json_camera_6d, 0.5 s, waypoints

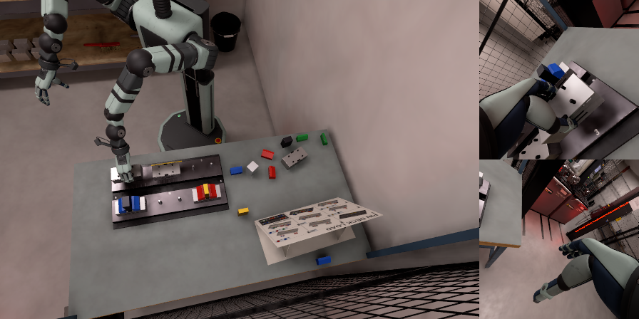R -717 -255 1101, -8 41 91, -55 74 -38, 81, tips 13 -10 103, 18 89 104, 3 90 105, -11 90 102. L -479 57 1185, -9 42 90, -20 -90 39, 50, tips 12 -9 105, 17 -71 105, 3 -71 105, -11 -72 102. Base. Camera 2129, 8 -41 -91
{"right": {"position": [-0.717, -0.255, 1.101], "rotation": [0.828, 0.534, -0.169, -0.555, 0.739, -0.382], "gripper": 0.081, "thumb": [0.013, -0.010, 0.103], "index": [0.018, 0.089, 0.104], "middle": [0.003, 0.090, 0.105], "ring": [-0.011, 0.090, 0.102]}, "left": {"position": [-0.479, 0.057, 1.185], "rotation": [-0.975, 0.148, -0.165, -0.202, -0.897, 0.393], "gripper": 0.050, "thumb": [0.012, -0.009, 0.105], "index": [0.017, -0.071, 0.105], "middle": [0.003, -0.071, 0.105], "ring": [-0.011, -0.072, 0.102]}, "base": [0.000, 0.000, 0.000]}

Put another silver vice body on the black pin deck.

{"right": {"position": [-0.716, -0.256, 1.101], "rotation": [0.828, 0.535, -0.168, -0.555, 0.739, -0.382], "gripper": 0.081, "thumb": [0.013, -0.010, 0.103], "index": [0.018, 0.089, 0.104], "middle": [0.003, 0.090, 0.105], "ring": [-0.011, 0.090, 0.102]}, "left": {"position": [-0.482, 0.063, 1.207], "rotation": [-0.975, 0.147, -0.167, -0.202, -0.898, 0.390], "gripper": 0.035, "thumb": [0.014, -0.044, 0.095], "index": [0.017, -0.050, 0.102], "middle": [0.004, -0.058, 0.103], "ring": [-0.010, -0.066, 0.101]}, "base": [0.000, 0.000, 0.000]}
